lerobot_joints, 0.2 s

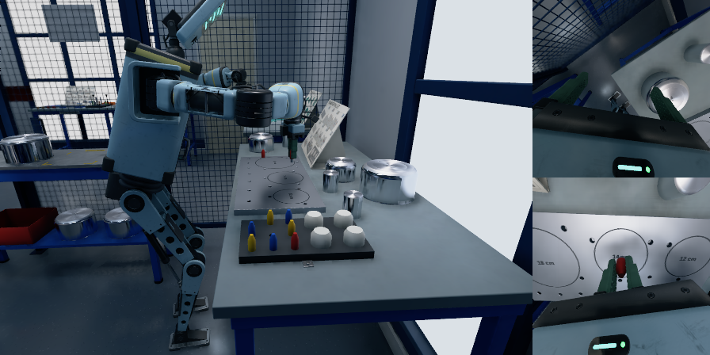R joints 103 47 -86 105 84 -90 53, 481 -230 112, 1 -1 -100, 9 -100 1, 16. L joints 131 84 -105 116 -94 91 -114, 411 464 188, 14 10 -99, 57 -82 0, 110. Torso joints 460. Base. Camera 153 -1239 406, 20 92 -34, 97 -22 -1
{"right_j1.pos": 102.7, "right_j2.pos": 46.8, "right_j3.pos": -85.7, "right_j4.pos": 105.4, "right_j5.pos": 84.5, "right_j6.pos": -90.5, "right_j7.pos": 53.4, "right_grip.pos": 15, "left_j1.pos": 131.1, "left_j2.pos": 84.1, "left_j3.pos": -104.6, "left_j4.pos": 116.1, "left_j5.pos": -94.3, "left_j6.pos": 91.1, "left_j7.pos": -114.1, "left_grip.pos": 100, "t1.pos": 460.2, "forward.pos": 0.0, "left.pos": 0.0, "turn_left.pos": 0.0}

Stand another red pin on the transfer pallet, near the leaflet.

{"right_j1.pos": 103.3, "right_j2.pos": 37.8, "right_j3.pos": -86.0, "right_j4.pos": 99.0, "right_j5.pos": 84.1, "right_j6.pos": -90.6, "right_j7.pos": 56.0, "right_grip.pos": 0, "left_j1.pos": 131.1, "left_j2.pos": 84.2, "left_j3.pos": -104.5, "left_j4.pos": 116.1, "left_j5.pos": -94.2, "left_j6.pos": 91.2, "left_j7.pos": -114.2, "left_grip.pos": 100, "t1.pos": 459.8, "forward.pos": 0.1, "left.pos": 0.1, "turn_left.pos": 0.0}
